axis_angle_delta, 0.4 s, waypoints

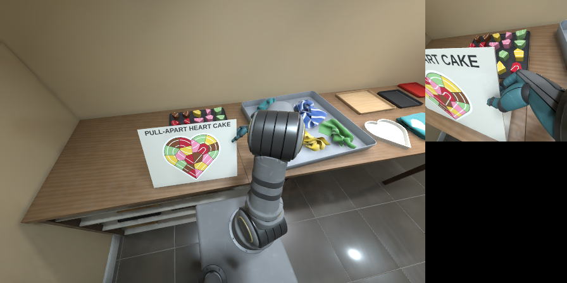R 404 -21 182, -30 79 -53, 87 -1 -50, 0, tips 13 34 104, 17 44 104, 5 44 105. Base. Head -10 52. Camera 14 145 696, 61 -11 -79, -17 -98 0

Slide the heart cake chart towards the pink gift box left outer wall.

position: -0.1 4.0 0.1; rotation: 0.23 0.70 0.67 0.5; thumb: 0.4 2.7 -1.4; index: 0.0 -1.5 -0.8; middle: 0.0 -1.2 -0.7
base: 0.0 0.1 0.0
head: -0.3 -0.6
